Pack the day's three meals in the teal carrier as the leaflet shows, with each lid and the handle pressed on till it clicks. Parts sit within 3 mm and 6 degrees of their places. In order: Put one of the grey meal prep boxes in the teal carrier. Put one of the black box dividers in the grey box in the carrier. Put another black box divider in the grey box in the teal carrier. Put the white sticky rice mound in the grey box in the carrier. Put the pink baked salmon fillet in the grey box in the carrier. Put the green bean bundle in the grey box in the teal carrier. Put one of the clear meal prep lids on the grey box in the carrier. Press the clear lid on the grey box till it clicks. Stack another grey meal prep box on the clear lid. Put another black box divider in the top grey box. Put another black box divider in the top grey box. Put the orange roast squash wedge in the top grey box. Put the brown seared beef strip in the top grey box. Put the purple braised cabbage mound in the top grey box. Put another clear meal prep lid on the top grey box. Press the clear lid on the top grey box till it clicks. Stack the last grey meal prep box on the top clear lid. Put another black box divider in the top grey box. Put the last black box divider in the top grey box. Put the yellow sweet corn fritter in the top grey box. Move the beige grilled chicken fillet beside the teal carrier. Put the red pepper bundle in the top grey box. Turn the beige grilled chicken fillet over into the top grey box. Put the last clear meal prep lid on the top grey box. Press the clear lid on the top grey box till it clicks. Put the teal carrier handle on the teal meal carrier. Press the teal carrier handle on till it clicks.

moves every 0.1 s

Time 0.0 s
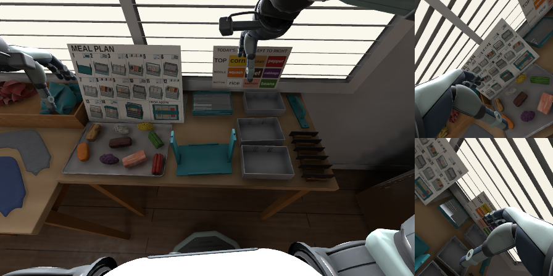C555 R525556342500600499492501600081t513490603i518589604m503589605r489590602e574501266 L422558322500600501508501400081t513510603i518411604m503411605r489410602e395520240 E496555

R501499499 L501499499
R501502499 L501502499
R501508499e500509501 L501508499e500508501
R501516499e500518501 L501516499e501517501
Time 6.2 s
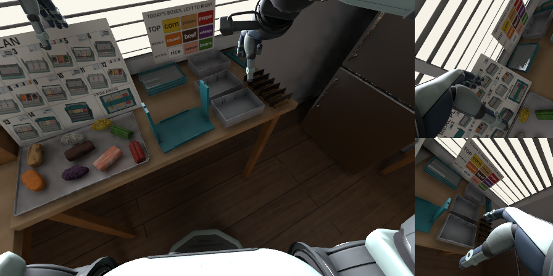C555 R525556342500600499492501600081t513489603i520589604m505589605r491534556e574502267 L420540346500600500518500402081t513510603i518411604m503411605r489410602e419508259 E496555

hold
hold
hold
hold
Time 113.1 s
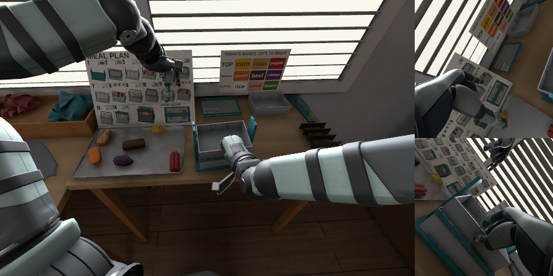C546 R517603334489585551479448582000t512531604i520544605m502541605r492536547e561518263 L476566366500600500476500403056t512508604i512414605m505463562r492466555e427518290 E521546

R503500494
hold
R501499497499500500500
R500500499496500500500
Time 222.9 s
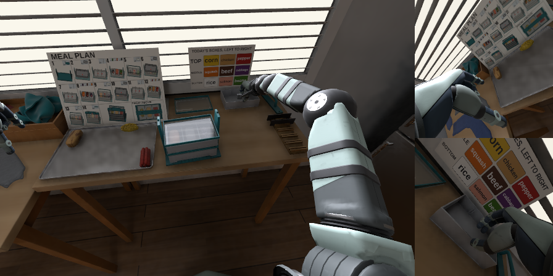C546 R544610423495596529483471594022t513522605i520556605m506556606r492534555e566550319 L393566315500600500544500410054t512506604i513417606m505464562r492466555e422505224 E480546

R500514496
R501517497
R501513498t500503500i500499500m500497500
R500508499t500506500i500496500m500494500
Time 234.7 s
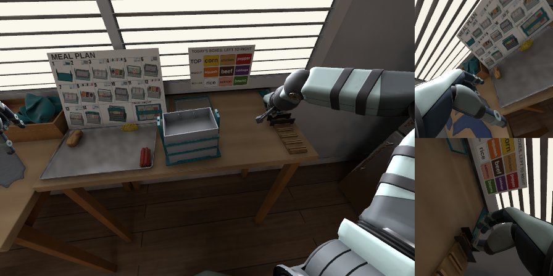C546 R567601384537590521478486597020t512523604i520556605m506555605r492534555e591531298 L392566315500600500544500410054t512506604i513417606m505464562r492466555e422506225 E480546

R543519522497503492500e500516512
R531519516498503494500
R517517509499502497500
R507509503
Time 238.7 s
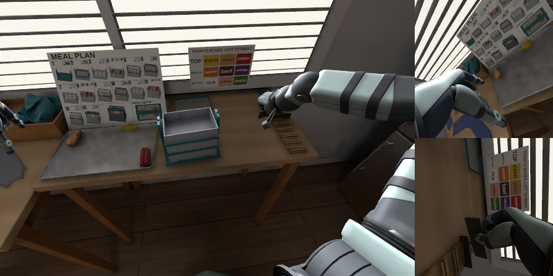C546 R558598381536587534447489584000t513533604i520545605m505544606r492534549e595532295 L392566315499600499544500410054t512506604i513417606m505464562r492466555e422506225 E480546

R461477484501482499500
R461476483501481499500r500501499
R462476483501481499500
R463477483501481499500
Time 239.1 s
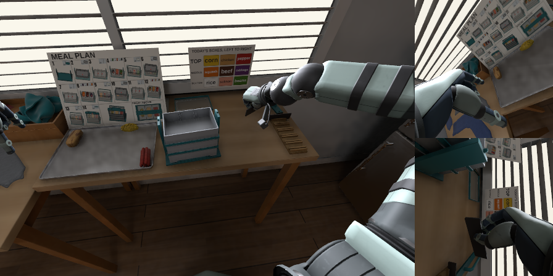C546 R541589375527586544426489567000t513533604i520545605m505544606r492536548e595528291 L392566315500600499544500410054t512506604i513417606m505464562r492466555e422506225 E480546

R462477484501481500500
R462477484500481499500e494494499
R462476483501481499500
R463477484501482499500
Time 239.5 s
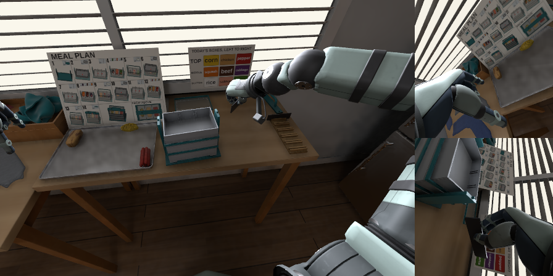C546 R525579368515585551410490543000t513533604i520545605m505544606r492536548e593524290 L392566315500600499544500410054t512506604i513417606m505464562r492466555e422506225 E480546

R463477484501482500500
R463477484501481500500
R463477484501481499500
R463476484501481499500
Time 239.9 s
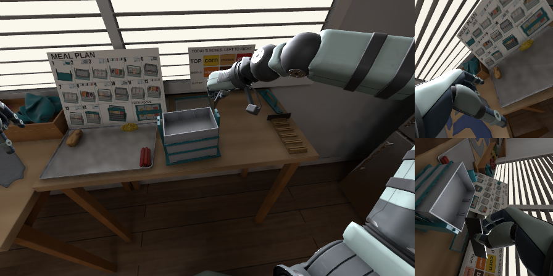C546 R508569362501584554402490517000t513533604i520545605m505544606r492536548e587520290 L392566315499600500544500410054t512506604i513417606m505464562r492466555e422506225 E480546

R463477484500481499500
R464480484500482500500
R464485485501482500500
R465499486501482500500
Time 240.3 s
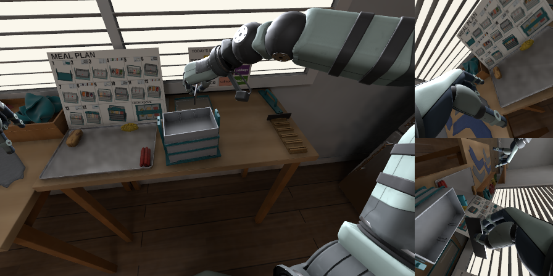C546 R492561355487584553401491489000t513533604i520545605m505544606r492536548e580517292 L392566315499600500544500410054t512506604i513417606m505464562r492466555e422506225 E480546

R469513488501484500500
R478528491501489500500e490511519
R487537495501493500500
R495535497
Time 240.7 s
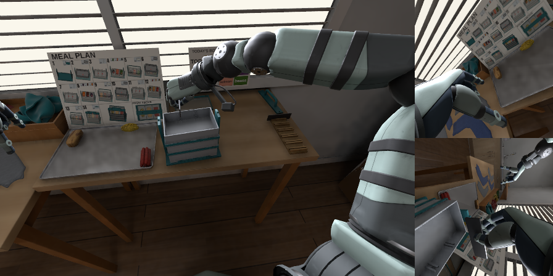C546 R482571351478583551404492472000t513533604i520545605m505544606r492536548e575521298 L392566315500600500544500410054t512506604i513417606m505464562r492466555e422506225 E480546

R500527498500499500500
R501514498
R501505498t500511496i499496499m499493496r500501499
hold
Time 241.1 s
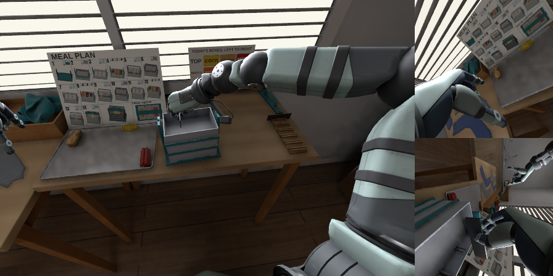C546 R481579351477583551405492471000t513533604i520545605m505544606r492536547e575523300 L392566315500600500544500410054t512506604i513417606m505464562r492466555e422506225 E480546

hold
hold
hold
R501499500
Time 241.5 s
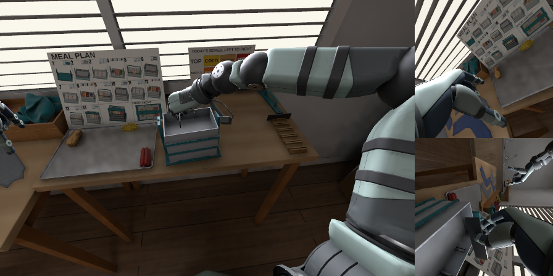C546 R481579351477583551405492471000t512533604i520545605m505543605r492537547e575523300 L392566315500600500544500410054t512506604i513417606m505464562r492466555e422506225 E480546

hold
hold
hold
R501495498500497498500
R502491497501494496500
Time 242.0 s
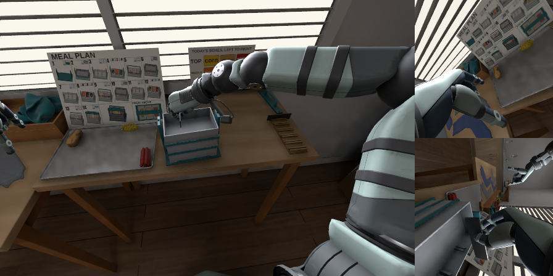C546 R481578351477583550405493469000t512533604i520545605m505543605r492537547e575523300 L392566315500600500544500410054t512506604i513417606m505464562r492466555e422506225 E480546

R501497496501494496500
R501506497501496498500
R501507498500498499500
Rt499511496i499495498
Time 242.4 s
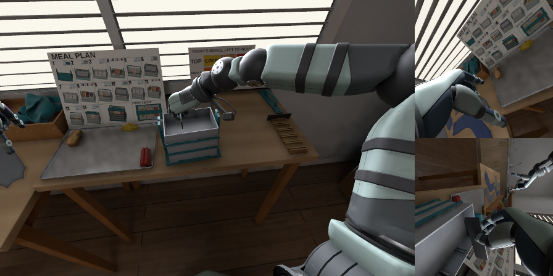C546 R482579350477584550407497463000t512533604i520545605m505543605r492537547e574522300 L392566315500600500544500410054t512506604i513417606m505464562r492466555e422506225 E480546

R500499499
hold
hold
hold
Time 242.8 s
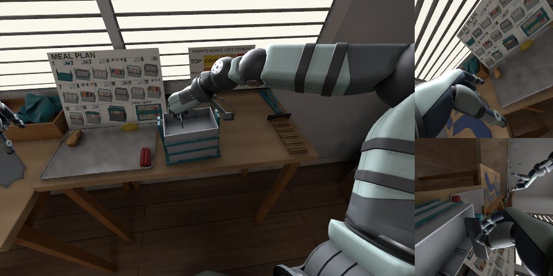C546 R482579350477584550407497463000t512533604i520545605m505543605r492537547e574522300 L392566315500600500544500410054t512506604i513417606m505464562r492466555e422506225 E480546

R500505499500501501500
R500510499501502502500
R500511499
R500508498
